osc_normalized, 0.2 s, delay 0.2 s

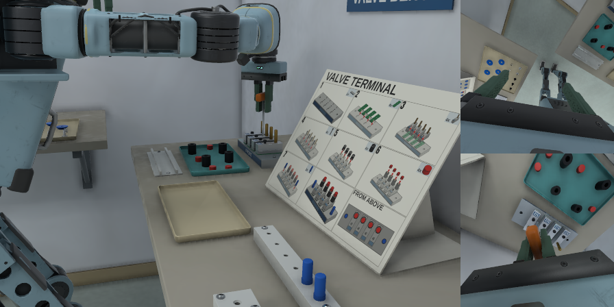R 612 -177 148, 0 0 -100, -50 87 0, 15. L 330 279 391, 0 0 -100, 0 -100 0, 110. Base. Camera -84 -1206 381, 48 83 -28, 87 -50 -1

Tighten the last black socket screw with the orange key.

[-0.010, -0.030, -0.002, 0.000, -0.001, 0.646, 1.00, 0.000, 0.000, 0.000, 0.000, 0.000, 0.000, -1.00, 0.000, 0.000, 0.000]
